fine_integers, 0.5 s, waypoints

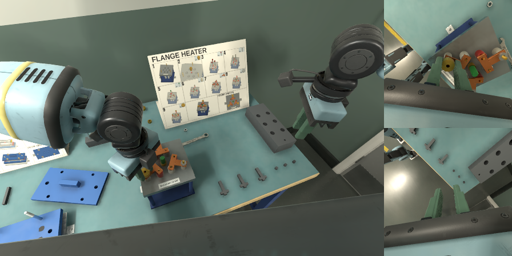R 379 -321 252, 0 -1 -100, 96 -29 0, 23. L 351 89 170, 0 1 -100, 80 -59 -1, 23. Base. Head -7 50. Camera 121 -9 613, 63 -8 -77, -12 -99 0
37887,-32124,25219,25128,18712,-53,2273,35116,8932,17001,-27961,-14124,-8,2312,0,0,0,-1214,8785

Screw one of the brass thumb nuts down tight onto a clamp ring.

37917,-32137,25252,25242,18783,-64,2273,35194,8891,17045,-31316,1343,-79,8,61,-22,-3,-1216,8782
